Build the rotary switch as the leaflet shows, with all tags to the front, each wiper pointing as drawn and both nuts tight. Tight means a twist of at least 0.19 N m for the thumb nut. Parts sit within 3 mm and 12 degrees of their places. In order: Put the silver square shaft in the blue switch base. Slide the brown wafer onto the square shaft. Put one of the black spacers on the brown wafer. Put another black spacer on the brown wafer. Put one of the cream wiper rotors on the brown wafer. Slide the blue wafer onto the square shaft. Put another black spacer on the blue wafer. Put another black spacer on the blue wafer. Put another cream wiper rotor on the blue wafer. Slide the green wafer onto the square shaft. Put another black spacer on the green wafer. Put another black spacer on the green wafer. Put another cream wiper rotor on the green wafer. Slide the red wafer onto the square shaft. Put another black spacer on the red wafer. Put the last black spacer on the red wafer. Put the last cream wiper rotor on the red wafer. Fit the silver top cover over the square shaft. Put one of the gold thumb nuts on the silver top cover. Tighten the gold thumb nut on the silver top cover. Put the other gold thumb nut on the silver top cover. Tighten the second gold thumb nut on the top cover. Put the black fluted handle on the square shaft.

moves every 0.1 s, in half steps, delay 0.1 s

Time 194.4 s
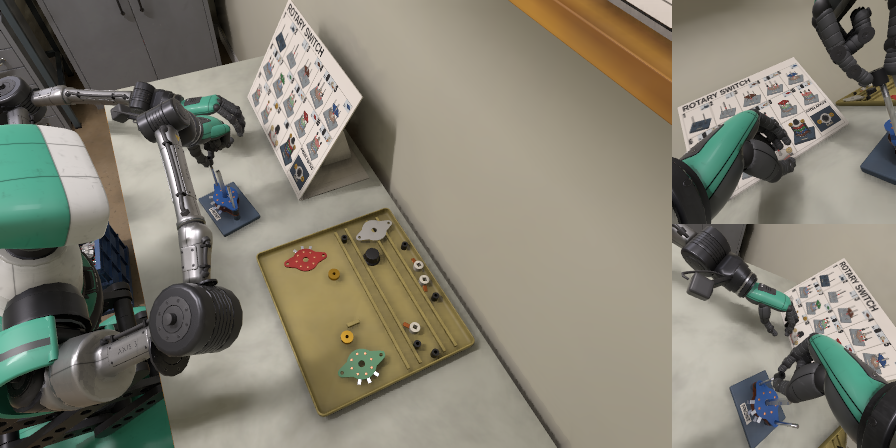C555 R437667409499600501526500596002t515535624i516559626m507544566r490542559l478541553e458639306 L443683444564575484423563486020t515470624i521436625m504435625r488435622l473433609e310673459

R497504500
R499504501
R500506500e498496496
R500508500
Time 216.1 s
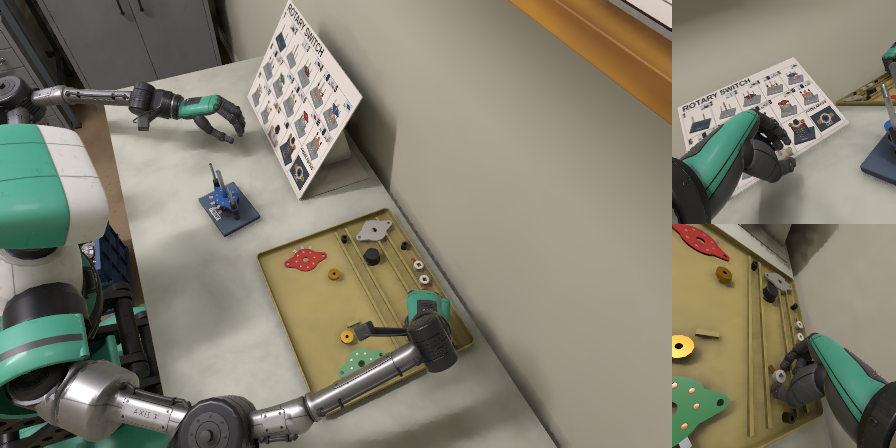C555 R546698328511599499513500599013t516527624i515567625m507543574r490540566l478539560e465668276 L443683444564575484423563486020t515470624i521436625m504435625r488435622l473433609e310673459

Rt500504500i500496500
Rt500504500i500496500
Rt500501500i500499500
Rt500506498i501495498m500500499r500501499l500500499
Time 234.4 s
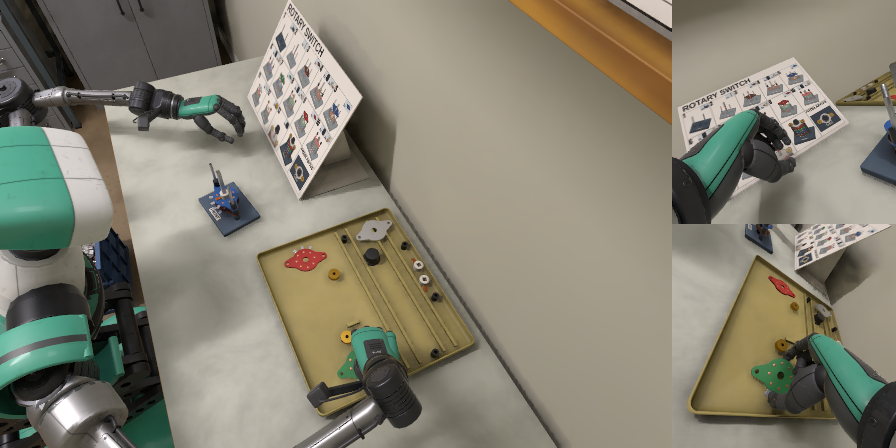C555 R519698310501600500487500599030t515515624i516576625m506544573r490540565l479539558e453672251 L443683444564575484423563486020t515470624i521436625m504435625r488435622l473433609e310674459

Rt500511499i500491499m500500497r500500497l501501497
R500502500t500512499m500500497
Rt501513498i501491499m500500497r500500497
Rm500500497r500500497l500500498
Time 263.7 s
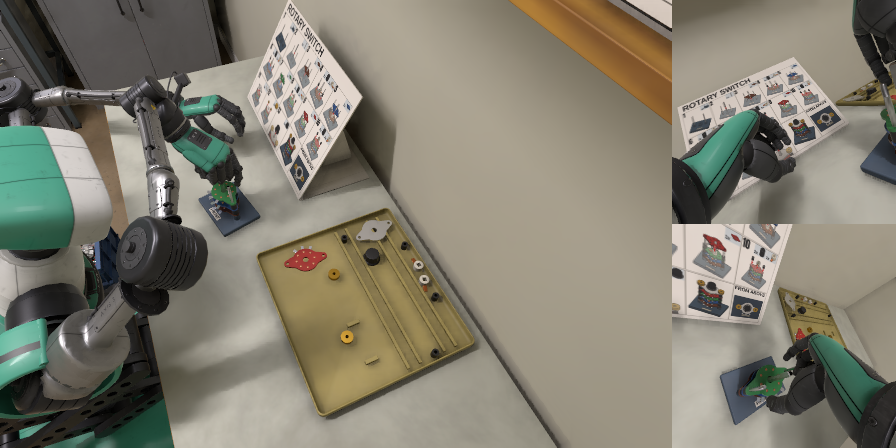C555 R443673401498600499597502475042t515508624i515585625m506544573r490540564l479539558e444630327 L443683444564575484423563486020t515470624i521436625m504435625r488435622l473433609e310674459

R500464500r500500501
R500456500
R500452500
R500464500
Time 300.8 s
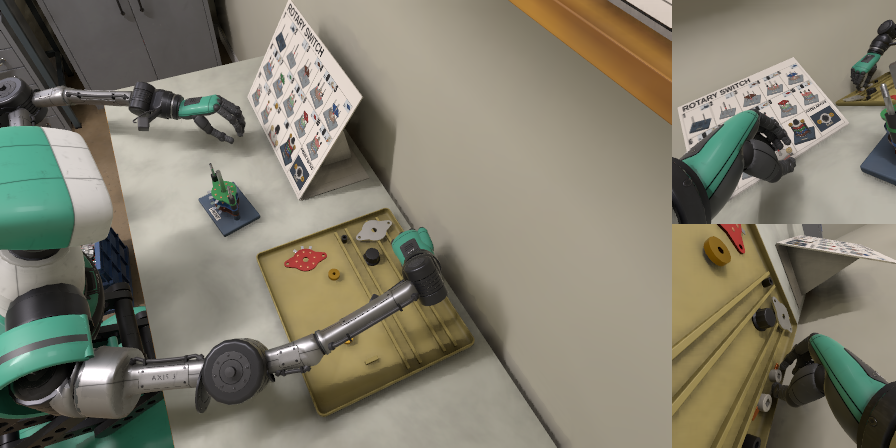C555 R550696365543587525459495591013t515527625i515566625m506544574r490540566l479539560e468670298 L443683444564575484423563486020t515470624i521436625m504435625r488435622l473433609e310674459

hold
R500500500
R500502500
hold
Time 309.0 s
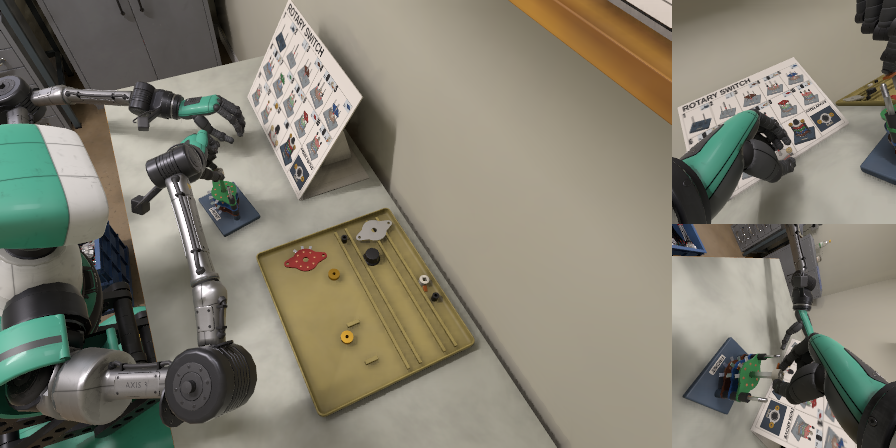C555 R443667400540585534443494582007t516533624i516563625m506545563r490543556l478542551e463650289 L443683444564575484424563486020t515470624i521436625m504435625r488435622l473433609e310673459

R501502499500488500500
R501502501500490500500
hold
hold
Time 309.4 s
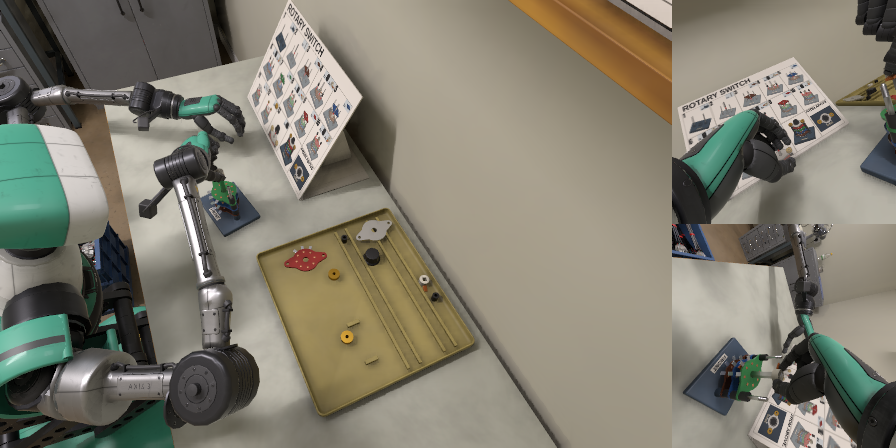C555 R443668400537585537436494577007t516533624i516563625m506545563r490543556l478542551e464653289 L443683444564575484423563486020t515470624i521436625m504435625r488435622l473433609e310673459

R499498499
hold
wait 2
Rt501505499i500495499
Rt499500500i500499500
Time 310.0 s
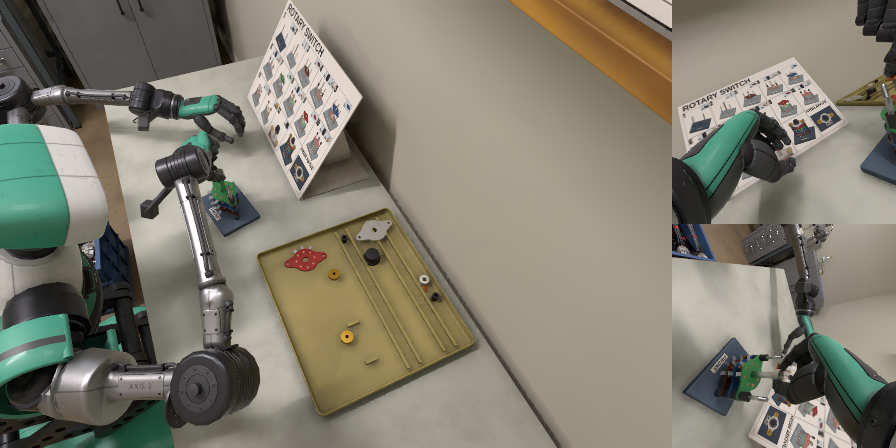C555 R443668400537585537436494577007t516533624i516563625m506545563r490543556l478542551e464653289 L443683444564575484423563486020t515470624i521436625m504435625r488435622l473433609e310673459

Rt500499500i500501500
Rt500498500i500502500
Rt500498500i500502500
Rt500498500i500502500
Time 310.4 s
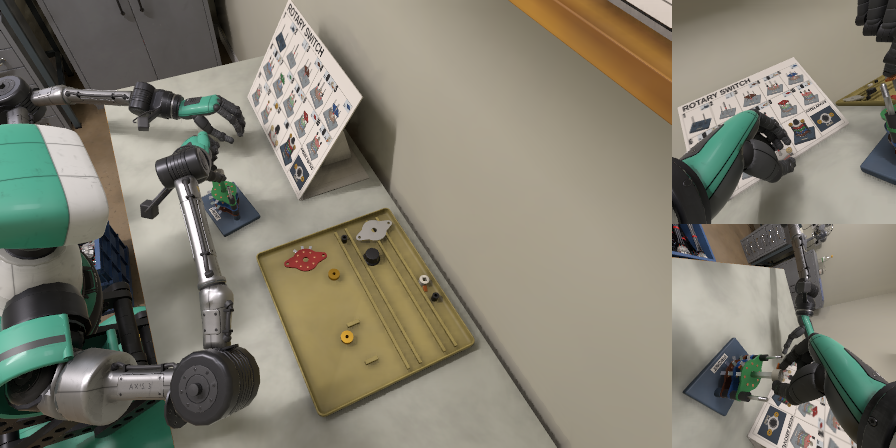C555 R443668400537585537436494577010t516530625i516565625m506545563r490543556l478542551e464653289 L443683444564575484423563486020t515470624i521436625m504435625r488435622l473433609e310673459

Rt500497500m500499502r500499501l500499501
Rt500497500m500499505r500497503l500500503
Rm500498507r500498506l500499504
Ri499500500m500499507l501498506
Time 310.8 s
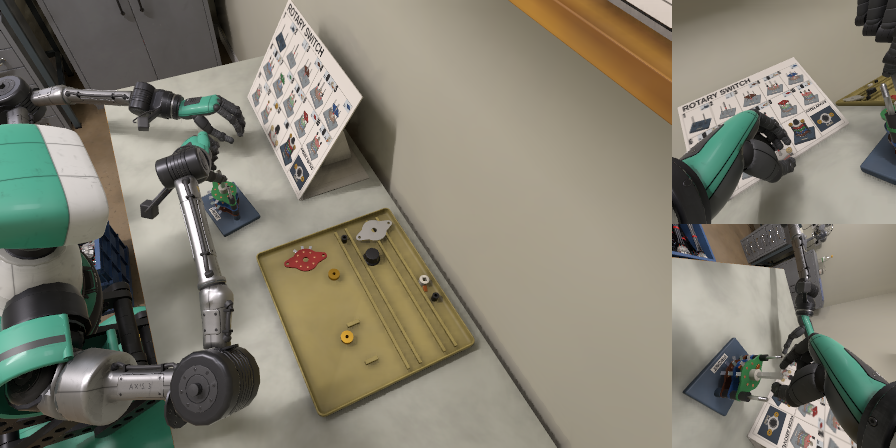C555 R443668400537585537436494577013t515527625i516567625m506544566r490541558l478542553e464653289 L443683444564575484423563486020t515470624i521436625m504435625r488435622l473433609e310673459

R500492500i499500500m500500505r500500503
R500476497m500501504r500500502l500499502
R507464493500502500500m500500502r500500502l500500502
R518460487500508503500m500500502r500500502e493484487
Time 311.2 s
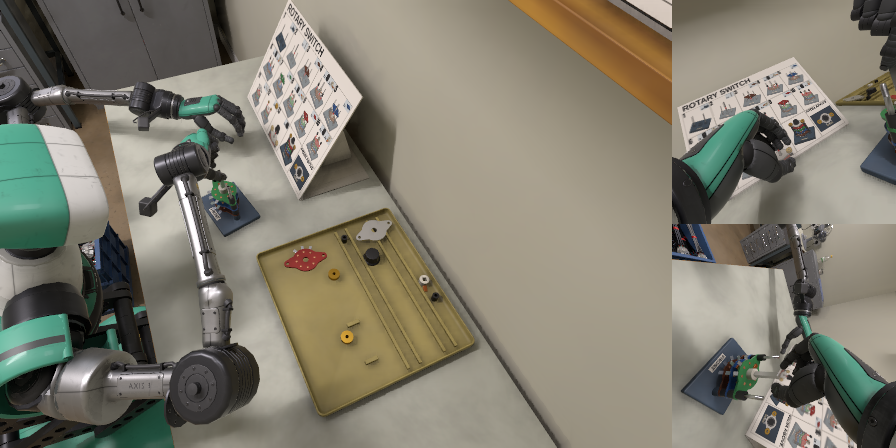C555 R443665400537585537436494577014t515527625i515567625m507543572r490540563l478540558e464652289 L443683444564575484423563486020t515470624i521436625m504435625r488435622l473433609e310673459

R529470478500516508500r500500502
R539484474499524513500r500500502
R540494475498528514500r500500502l501499501
R536502477496530513500
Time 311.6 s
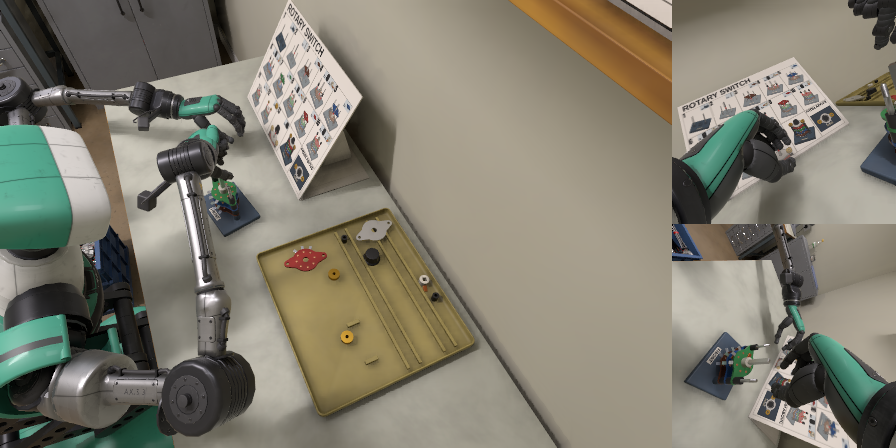C555 R449660395536588532447491584014t515527625i515567625m507543574r490540565l478540559e463650286 L443683444564575484424563486020t515470624i521436625m504435625r488435622l473433609e310673459

R533504477498530514500
R533506479498530514500
R535508478498530514500
R535506478499530513500e492494479
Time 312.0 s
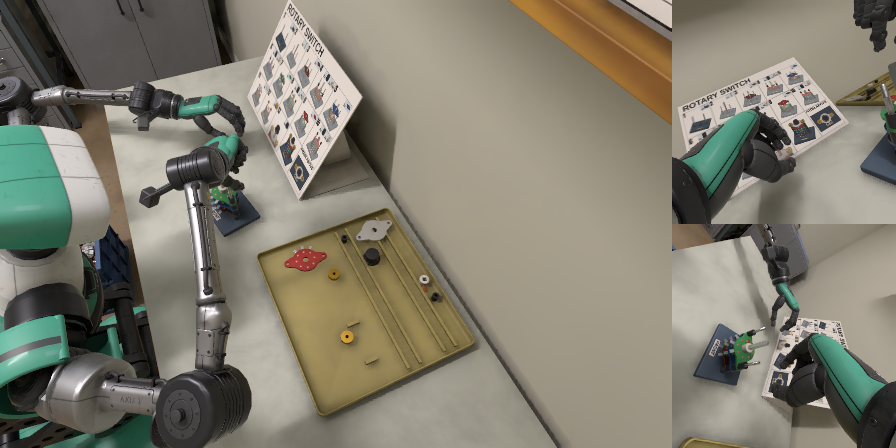C555 R457661390532592523467488594014t515527625i515567625m507543574r490540566l479539560e462651281 L443683444564575484424563486020t515470624i521436625m504435625r488435622l473433609e310673459

R533506477497530511500
R532508478496530513500
R531514479498530514500
R533516479498530514500
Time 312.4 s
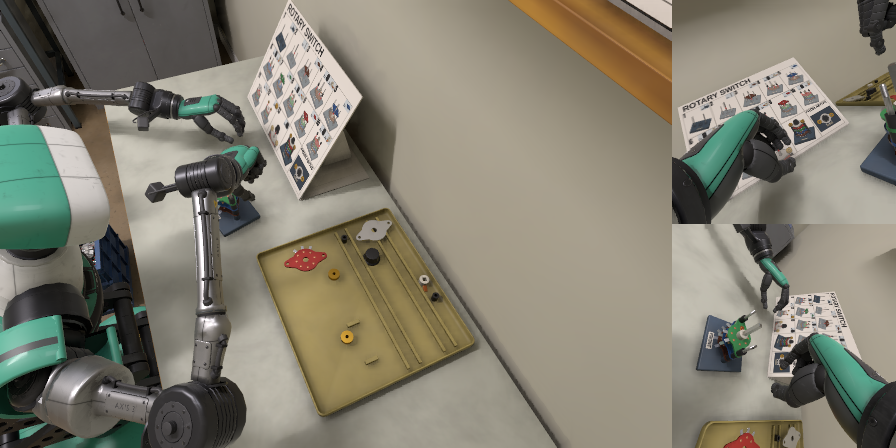C555 R463663385527595515489488599014t515527625i515567625m507543574r490540566l479539560e461650277 L443683444564575484424563486020t515470624i521436625m504435625r488435622l473433609e310673459

R535520478498530514500
R538520478499530513500
R538524478499530513500
R538526478496530513500
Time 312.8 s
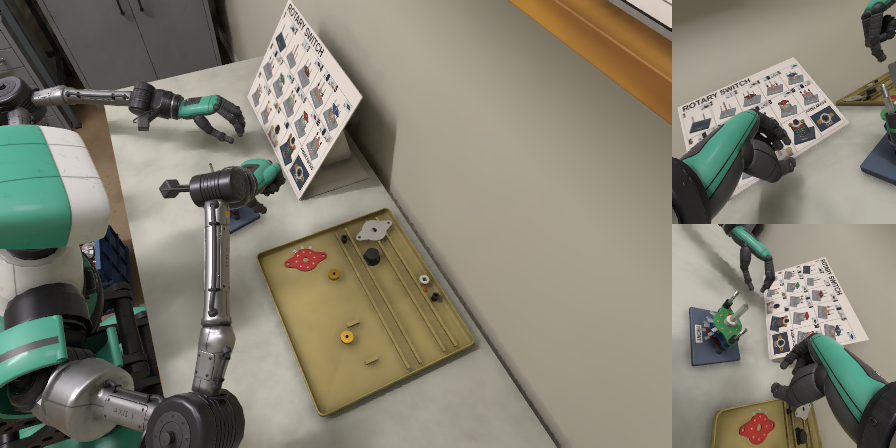C555 R471668381520598509512489599014t515527625i515567625m507543574r490540566l479539560e461652274 L443683444564575484423563486020t515470624i521436625m504435625r488435622l473433609e310673459

R536530477496530513500e495502487
R536530474498530514500e494502483
R539532471498530514500
R543534466499530513500
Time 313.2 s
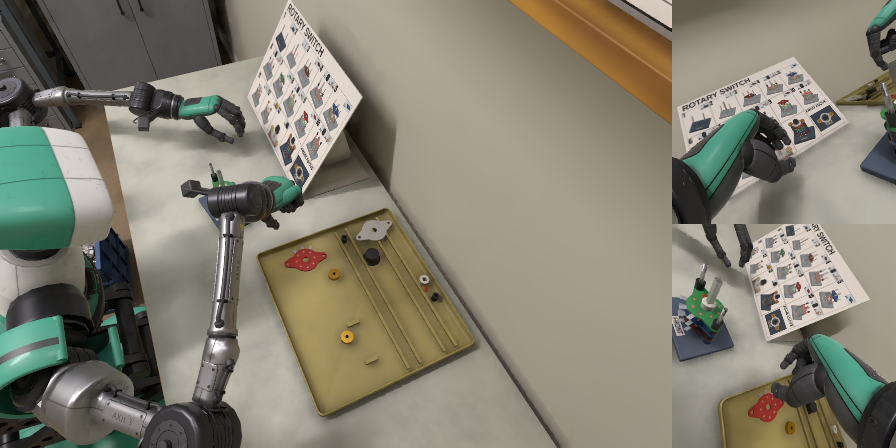C555 R478674375510599503534493594014t515527625i515567625m507543574r490540566l479539560e460653271 L443683445564575484423563486020t515470624i521436625m504435625r488435622l473433609e310674459

R546542466497528511500
R546544469497524511500
R539540476497520509500
R528530482499514507500
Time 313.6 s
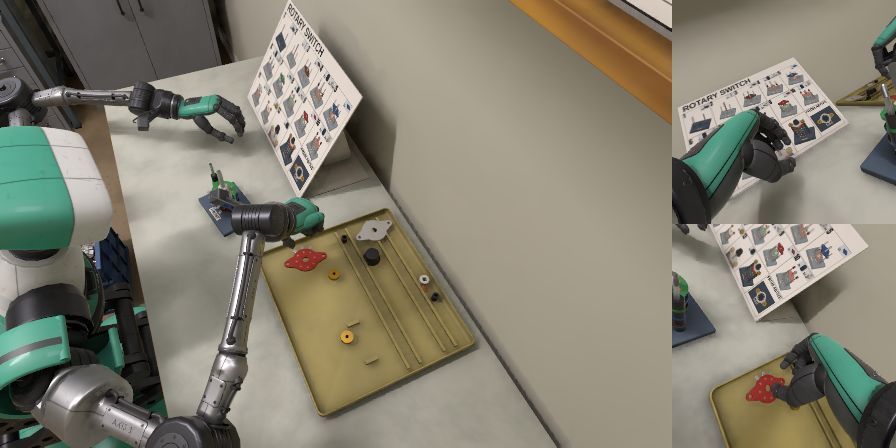C555 R487683369502600500552499586014t515527625i515567625m507543574r490540566l479539560e460656267 L443683444564575484424563486020t515470624i521436625m504435625r488435622l473433609e310674459

R514516488500508503500
hold
hold
R500500500
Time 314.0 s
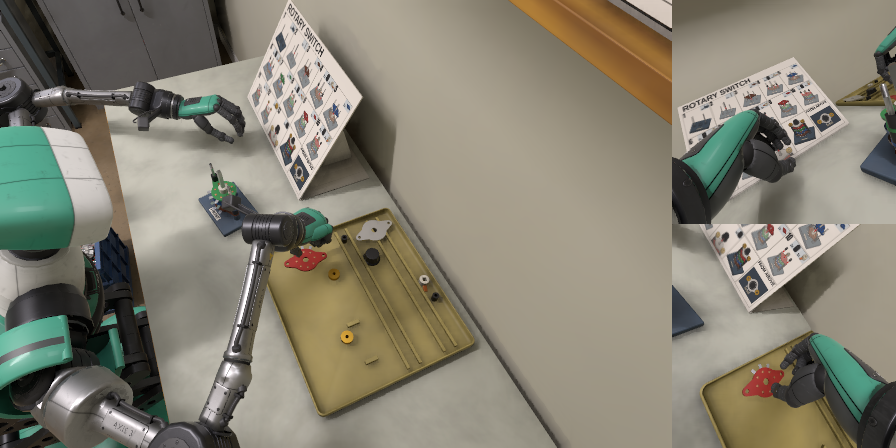C555 R490686367500600500556500583014t515527625i515567625m507543574r490540566l479539560e459658266 L443683444564575484424563486020t515470624i521436625m504435625r488435622l473433609e310674459

R500500500
Rt500498500i500502500
Rt499490501i499512502
Rt499477502i499525502
Rt500468500i500533499
Rt501470497i501526496
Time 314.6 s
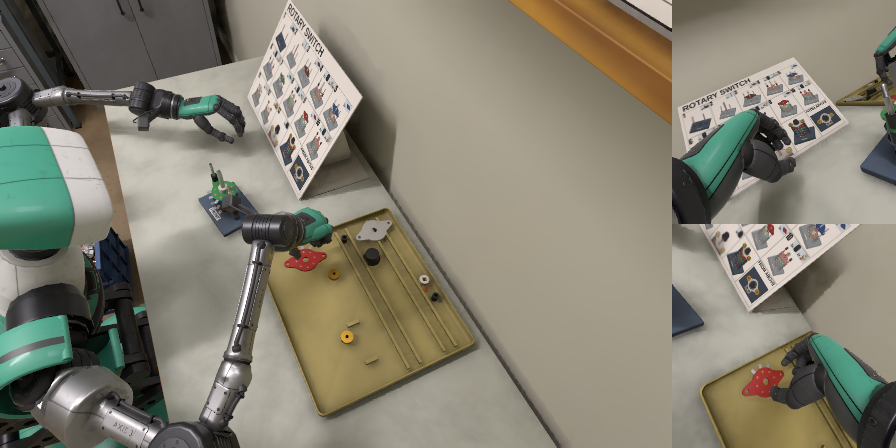C555 R490686367500600500556500583029t514517626i514579628m507543574r490540566l479539560e459658266 L443683444564575484423563486020t515470624i521436625m504435625r488435622l473433609e310674459

hold
hold
hold
hold
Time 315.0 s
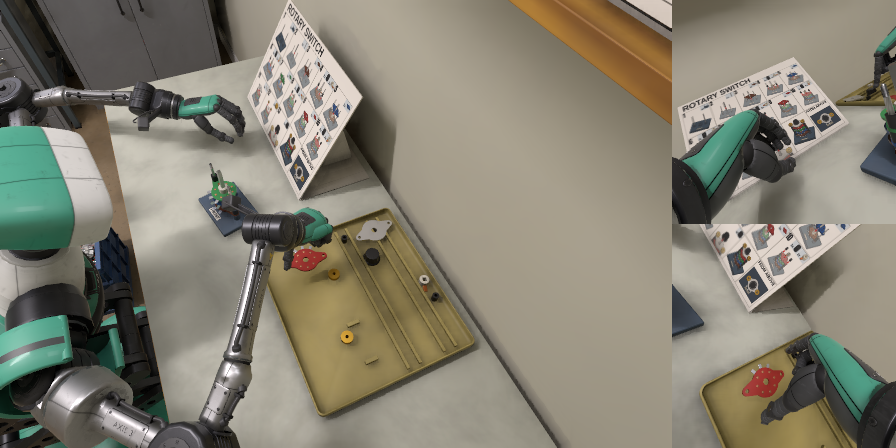C555 R490686367500600500556500583070t515488623i515602625m507543574r490540566l479539560e459658266 L443683444564575484423563486020t515470624i521436625m504435625r488435622l473433609e310674459

R499502499t500505501i500494500
R499506499t500511502i500489501
R500512500t500513501i500488500
R500516500t500512499i500488492
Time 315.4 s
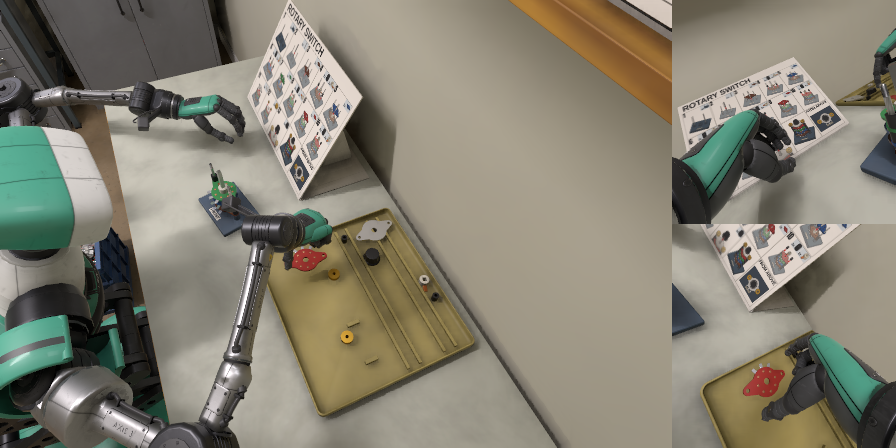C555 R490687367500600500556500583059t515495625i515594626m507543574r490540566l479539560e459659265 L443683444564575484423563486020t515470624i521436625m504435625r488435622l473433609e310674459

R500520500t500510494i500490488
R499524499t500510488i500496492
R499526499t500504493i500499494e498502496
R500526497t500503494
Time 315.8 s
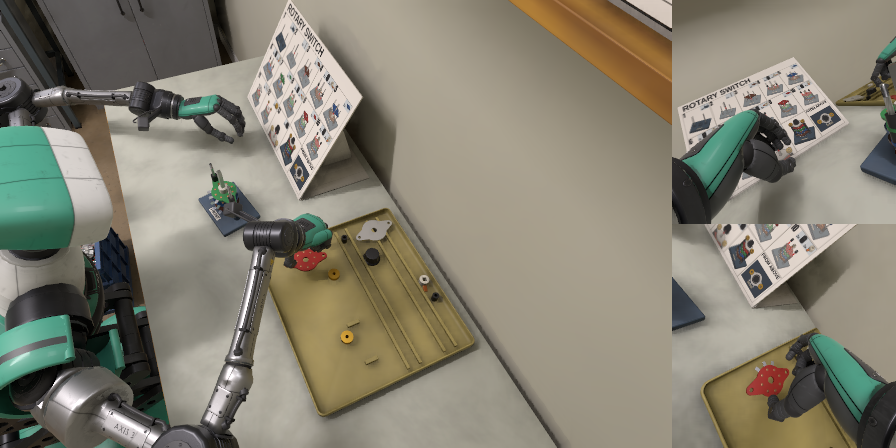C555 R490692367500600500556500583039t516510617i515583615m507543574r490540566l479539560e460660265 L443683444564575484423563486020t515470624i521436625m504435625r488435622l473433609e310674459

R501524499t499502499i500496498l500500499
R499526499t498502497i500499500
R497522500t500501498
R497518500
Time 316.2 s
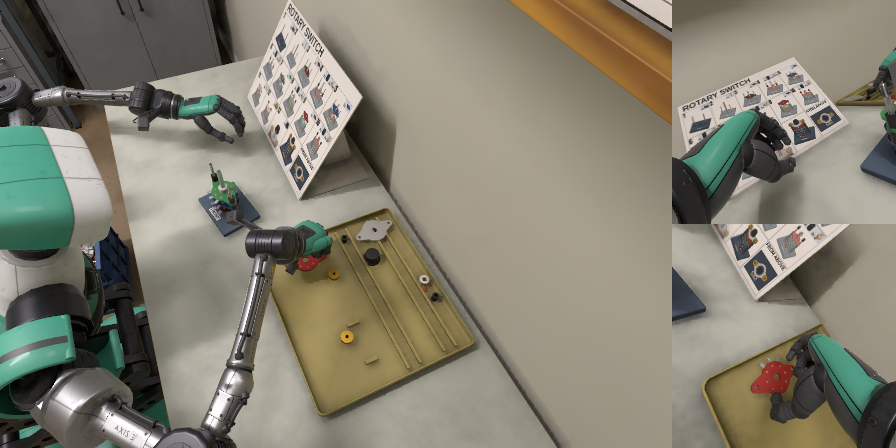C555 R490697366500600500556500583036t514512613i515581613m507543574r490540566l479539559e459661264 L443683444564575484423563486020t515470624i521436625m504435625r488435622l473433609e310674459

R500512500i500501500
R500508500
R500504500
R500502500
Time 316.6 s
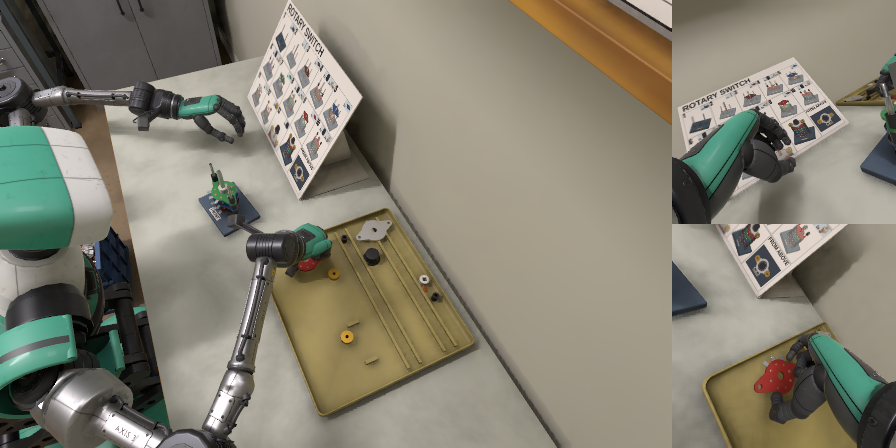C555 R490700367500600500556500583036t516512612i515582613m507543574r490540566l479539559e459663263 L443683444564575484423563486020t515470624i521436625m504435625r488435622l473433609e310674459

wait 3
R500500500
R500502500
R500504500
hold
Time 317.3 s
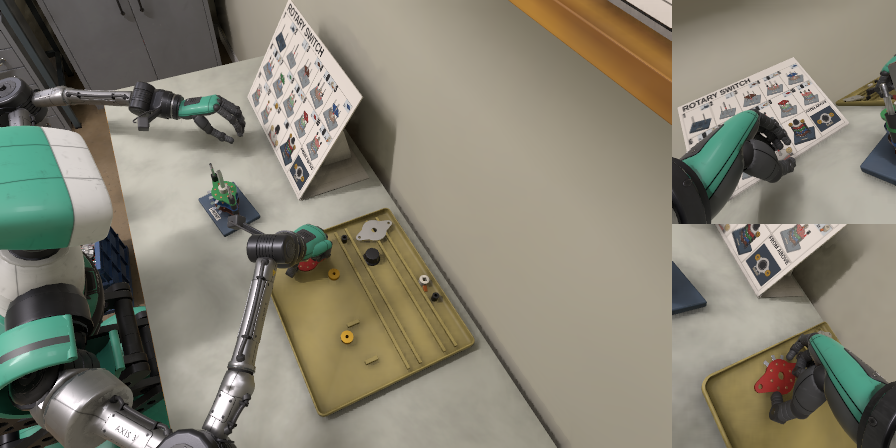C555 R490700367500600500556500583036t516512612i515582613m507543574r490540566l479539559e459663263 L443683444564575484423563486020t515470624i521436625m504435625r488435622l473433609e310674459

R500502500
R500502500
hold
R501502499
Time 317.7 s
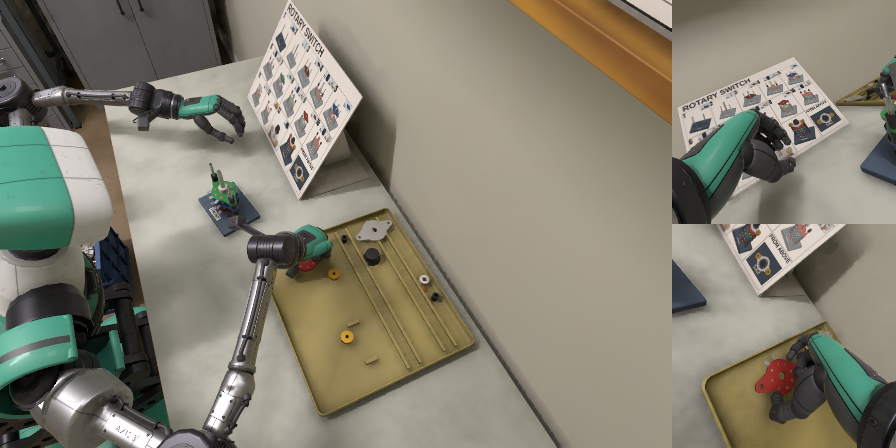C555 R490701367500600500556500583036t516512612i515582613m507543574r490540566l479539559e460663263 L443683444564575484423563486020t515470624i521436625m504435625r488435622l473433609e310674459

R501504499
R500504500
R500500500t499499500
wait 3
Ri499501500
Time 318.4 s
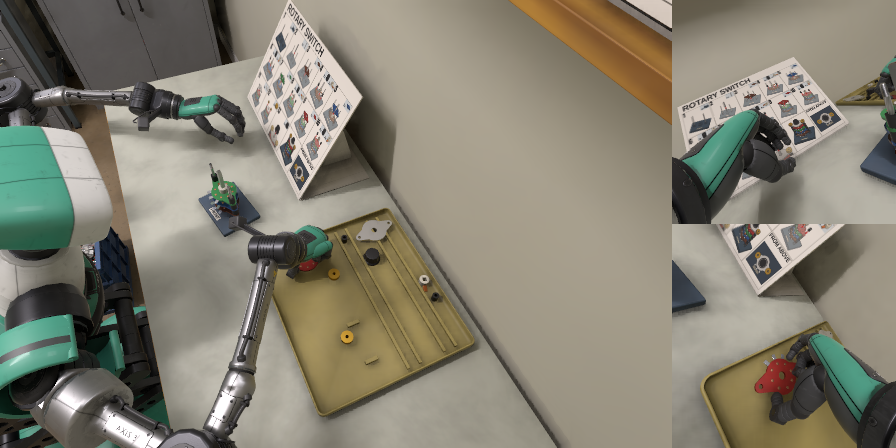C555 R490701367500600500556500583037t515511612i515582613m507543574r490540566l479539559e460663263 L443683444564575484423563486020t515470624i521436625m504435625r488435622l473433609e310674459

hold
Rt500504496i500497495
Rt501506494i501495494
Rt501505495i501495495
Rt501504497i501496498
Rt501505500i501495500
Rt501505500i501495500
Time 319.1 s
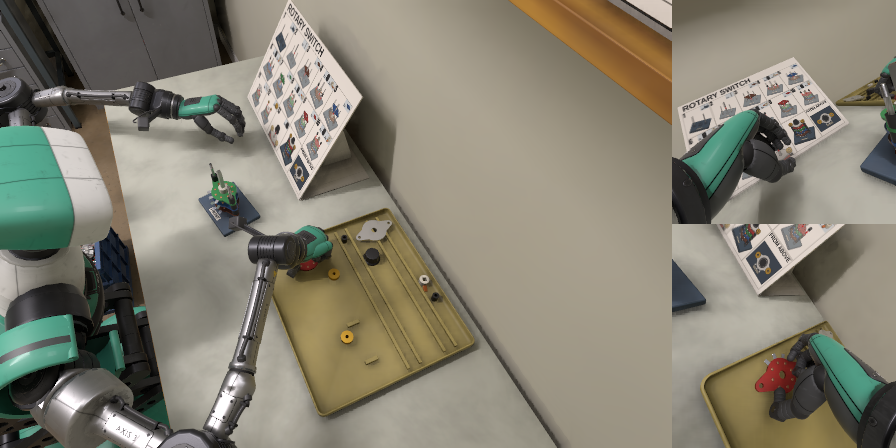C555 R490701367500600500556500583027t516518606i516576607m507543574r490540566l479539559e460663263 L443683444564575484424563486020t515470624i521436625m504435625r488435622l473433609e310674459

Ri501495500
Rt500503500i500495500
Ri500495500
Rt500501500i500495500
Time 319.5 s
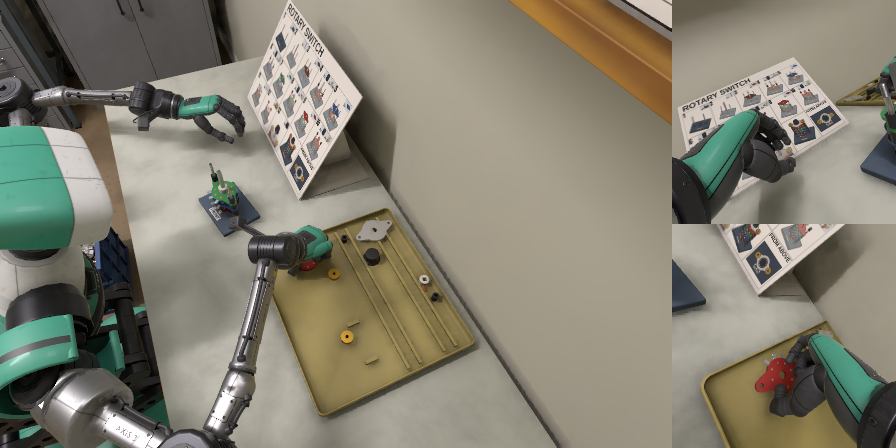C555 R490701367500600500556500583020t517522607i517571607m507543574r490540566l479539559e460663263 L443683444564575484423563486020t515470624i521436625m504435625r488435622l473433609e310674459

Rt501503500i501495500
Rt501503500i501495500
Rt501504500i501495500
Rt500504499i500495500
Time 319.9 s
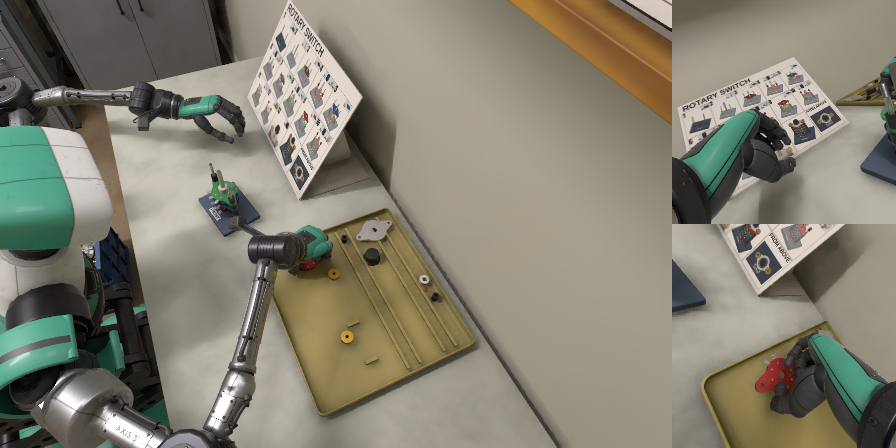C555 R490701367500600500556500583014t517525607i518564608m507543574r490540566l479539559e460663263 L443683444564575484423563486020t515470624i521436625m504435625r488435622l473433609e310674459

Rt500504499i500495500
Rt500504500i500495500
Rt500503500i500495500
Rt500504500i500495500
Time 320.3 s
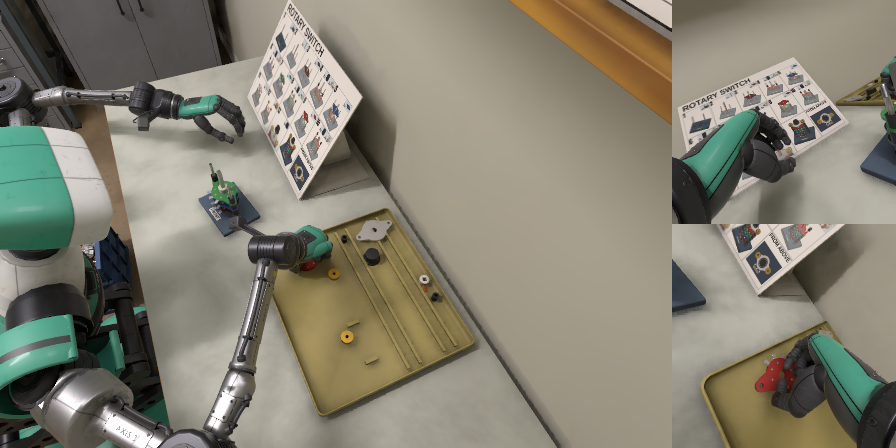C555 R490701367500600500556500583006t517530606i518559608m507543574r490540566l479539559e460663263 L443683444564575484423563486020t515470624i521436625m504435625r488435622l473433609e310674459

Rt500504500i500495500
Rt500504500i501495500
Rt500504500
Rt500504500
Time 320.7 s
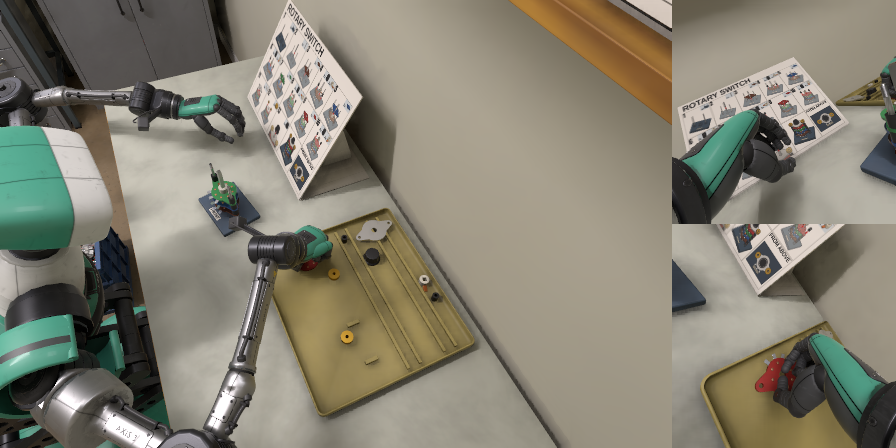C555 R490701367500600500556500583000t517535606i519552608m507543574r490540566l479539559e460663263 L443683444564575484423563486020t515470624i521436625m504435625r488435622l473433609e310674459

R499500499t500504500
R499502499t500503500
Rt500504500
R501502499t500505500
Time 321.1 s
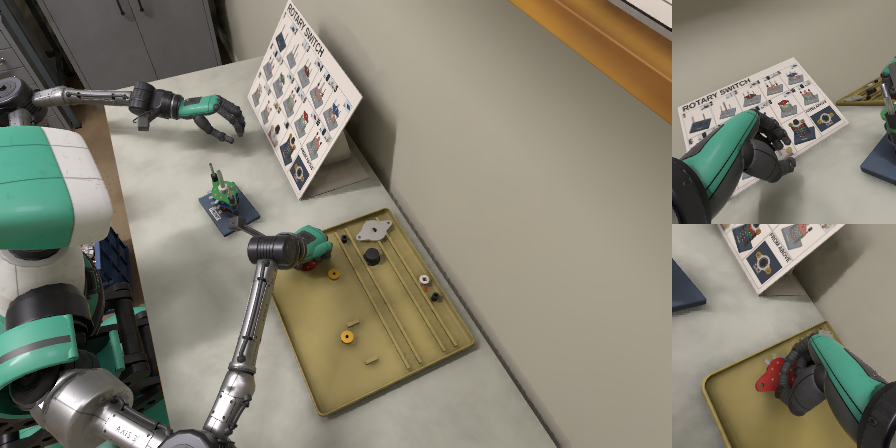C555 R490701367500600500556500583000t517538607i520551608m507543574r490540566l479539559e459663263 L443683444564575484423563486020t515470624i521436625m504435625r488435622l473433609e310674459

R501502499t500502498i500497498
R500502500t501504497i501495497m500500498r500500497l500501498
Rt501505496i501494496m500500497l501500497
R500502500m500500497r500500497l501501497
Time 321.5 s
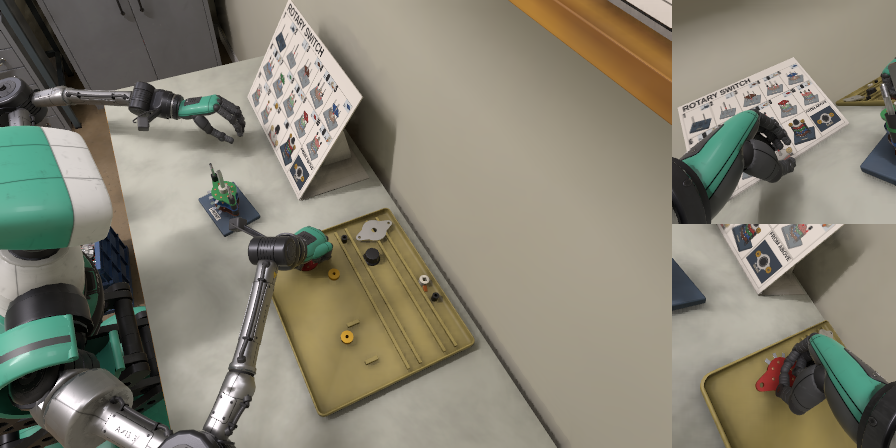C555 R490702366500600500556500583000t517540606i519551608m507543573r490540566l479539559e459663263 L443683444564575484424563486020t515470624i521436625m504435625r488435622l473433609e310674459

Rm500500497r500500497l501501498
Rm500500497r500500497l500500498
Rm500500497r500500497l500500498
Rm500500497r500500497l500500498
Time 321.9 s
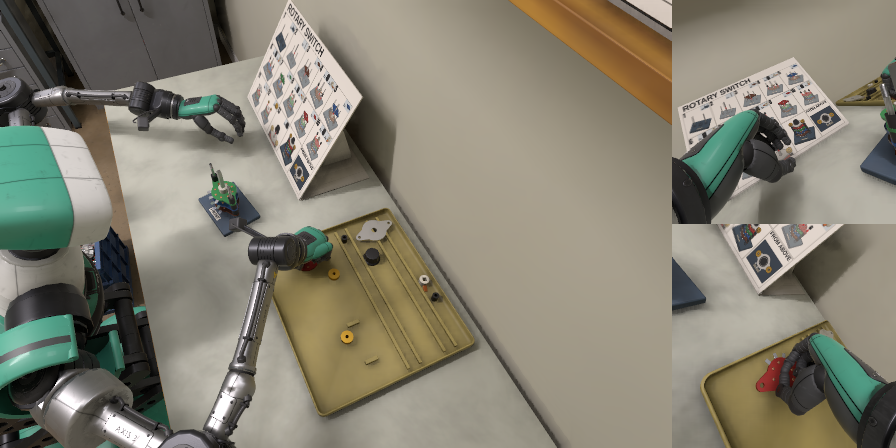C555 R490702367500600500556500583000t517540606i519550607m507543568r490540561l479540555e460664263 L443683444564575484424563486020t515470624i521436625m504435625r488435622l473433609e310674459

Rm500500497r500501497l500501498
Rt501505498i501496498r500500498
R500496500t500496502i499505502m500500501r500500501l500500501
R500490500t498482507i497521506m500498504r500500504l501498503
R500486500t497473507i496527506m499500506r500500504l500499506
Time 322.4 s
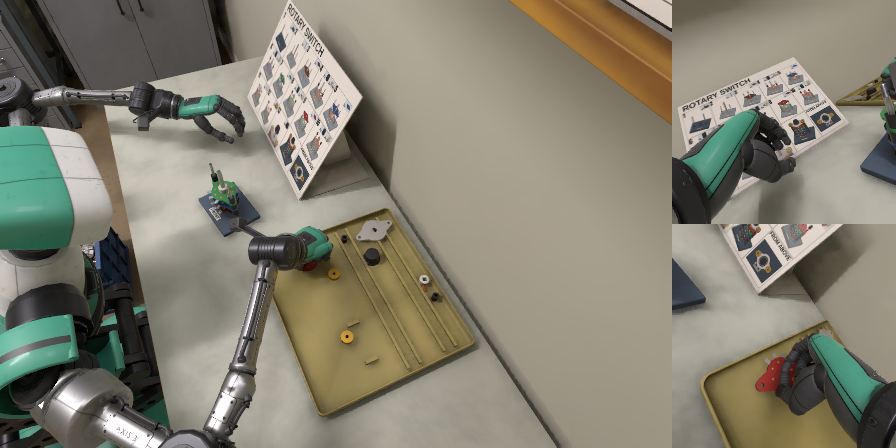C555 R490701366500600500556500583000t517539607i519553608m507543567r490540559l479540554e460664263 L443683444564575484423563486020t515470624i521436625m504435625r488435622l473433609e310674459

R500486500t497478504i496526504m499500506
Rt497484501i498516501m500501505r500500502
R500496500t500492499i499507500r500500502l500500502
Rt501497500i500502500r500500502
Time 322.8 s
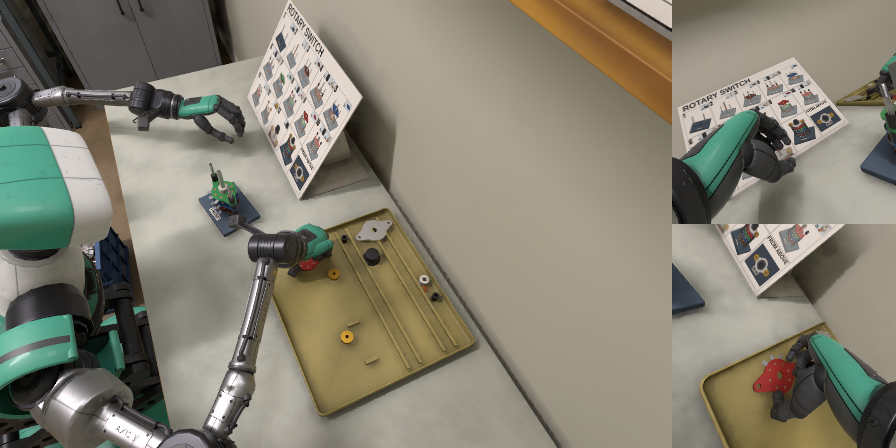C555 R491699366500600500556500583035t513513613i515582614m506543574r490540563l478539559e460663263 L443683444564575484423563486020t515470624i521436625m504435625r488435622l473433609e310674459

Rr500500502
Rr500500502
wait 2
R499502499
R499504499
hold
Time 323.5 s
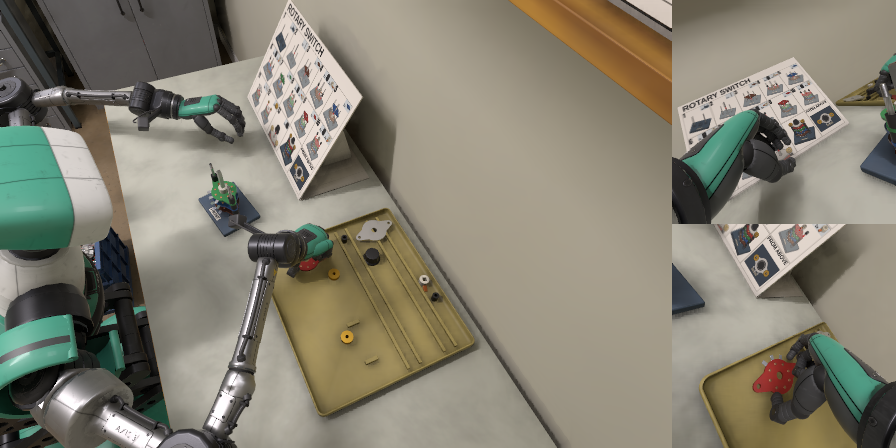C555 R491699366500600500556500583037t515511613i515583614m507543574r490540566l478539560e460663263 L443683444564575484423563486020t515470624i521436625m504435625r488435622l473433609e310674459

hold
R500500500
hold
R499502501
R499504501
hold
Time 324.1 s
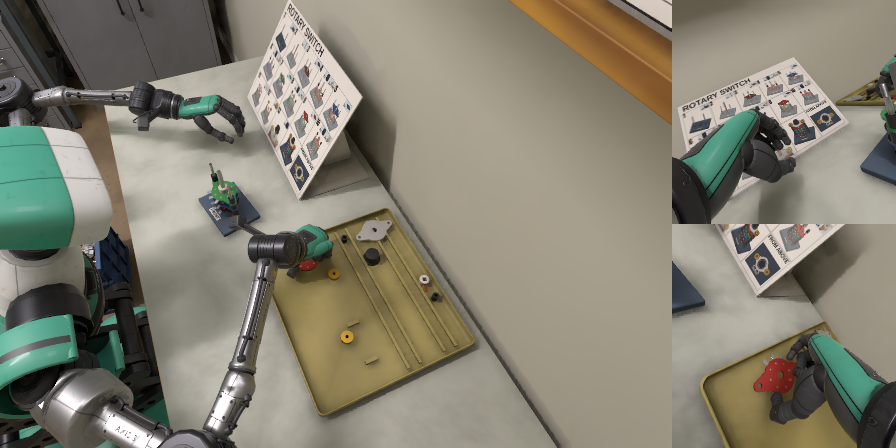C555 R490700367500600500556500583037t515511613i515583614m507543574r490540566l478539560e460663263 L443683444564575484423563486020t515470624i521436625m504435625r488435622l473433609e310674459

R500502500
R500502500
R499504499
R499506499
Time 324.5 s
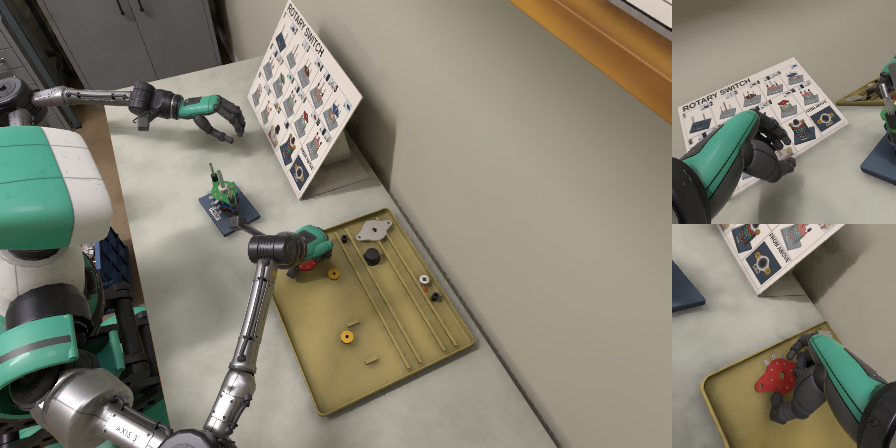C555 R490701367500600500556500583037t515511613i515583614m507543574r490540566l478539560e460663263 L443683444564575484424563486020t515470624i521436625m504435625r488435622l473433609e310674459

R500506500
R500500500
hold
Ri500499500
hold
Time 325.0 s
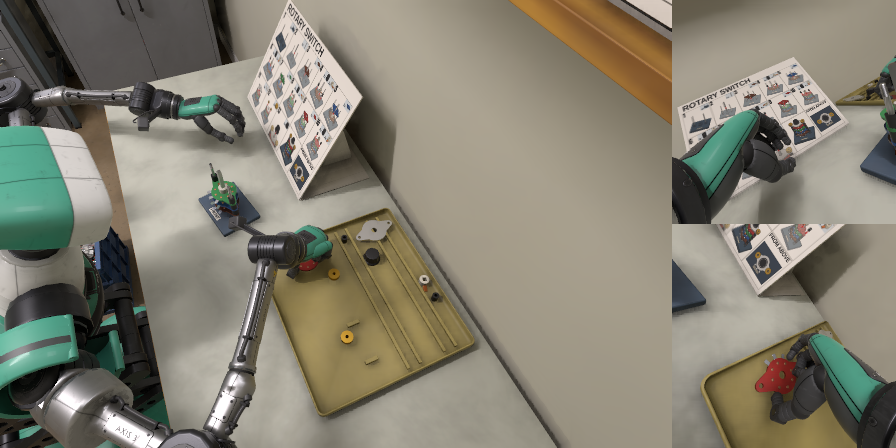C555 R490701367500600500556500583037t515511612i515582613m507543574r490540566l478539560e460663263 L443683444564575484423563486020t515470624i521436625m504435625r488435622l473433609e310674459

Rt501500500
hold
Rt501505494i501496494
R500502500t500503500i500497500m500500499l500500499
R501504501t500506499i501495499m500500497r500500497l500500497
Rt500506499i500494499l501500497
